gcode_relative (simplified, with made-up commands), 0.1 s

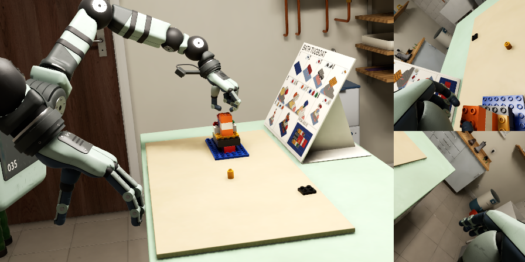R 464 -370 213, 0 0 -100, 98 21 0, 81, tips 13 -10 103, 18 89 104, 3 89 105, -11 90 102. L 475 492 129, 0 0 -100, -91 41 0, 17, tips 14 -18 90, 14 -59 91, 5 -38 53, -8 -36 47. Base. Camera 748 -957 490, -23 93 -27, 97 22 -8

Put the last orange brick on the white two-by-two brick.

T2 G91 G1 X8.3 Y-11.2 Z2.0 A0.0 B0.0 C0.0 S21.7
T2 M100 (thumb) -0.5 1.0 -0.1
T2 M100 (index) -0.5 -1.6 -0.1
T2 M100 (middle) 0.0 0.0 2.5
T2 M100 (ring) 0.0 1.0 2.5
